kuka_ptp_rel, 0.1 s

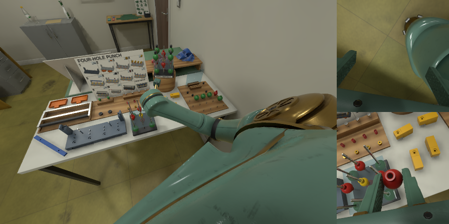R joints 25 25 -34 127 49 -143 -64, 460 -240 991, 58 -34 -74, -50 -87 1, 29. L joints -47 53 -14 126 39 -71 62, 97 335 749, 0 0 -100, 0 -100 0, 110. Torso joints 387. Base. Head -38 51. Camera 109 -47 1418, 49 -39 -78, -62 -79 0

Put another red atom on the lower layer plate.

R: PTP_REL {A1 2.29, A2 -1.09, A3 -2.23, A4 -1.02, A5 0.12, A6 1.69, A7 -1.95}
R: GRIP(20.5)
